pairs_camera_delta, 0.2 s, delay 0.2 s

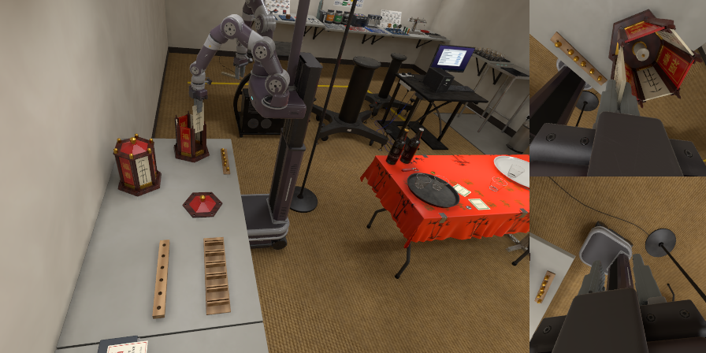R -168 -672 1996, -13 76 63, 57 -47 68, 40. L -357 -360 1604, -13 77 63, -74 -50 45, 8. Base. Camera 1105, 13 -76 -63

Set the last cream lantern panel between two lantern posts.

R: position x=-1 y=+0 z=+0 rotation rx=+0.1 ry=+0.1 rz=-0.1 | L: position x=-11 y=+65 z=+53 rotation rx=+0.0 ry=+0.0 rz=+0.1 grip=-8 | base forward=+0 left=+0 turn_left=+0.0
